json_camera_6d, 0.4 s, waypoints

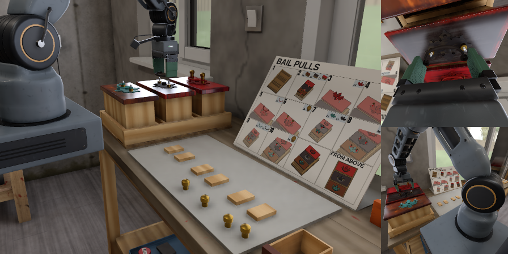R -88 -192 1121, 0 95 32, -50 -28 82, 89. Base. Camera 376, 0 -95 -32
{"arm": {"position": [-0.088, -0.192, 1.121], "rotation": [-0.866, 0.159, -0.474, -0.500, -0.277, 0.821], "gripper": 0.089}, "base": [0.000, 0.000, 0.000]}

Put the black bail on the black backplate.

{"arm": {"position": [-0.088, -0.190, 1.122], "rotation": [-0.866, 0.160, -0.474, -0.501, -0.275, 0.821], "gripper": 0.079}, "base": [0.000, 0.000, -0.001]}
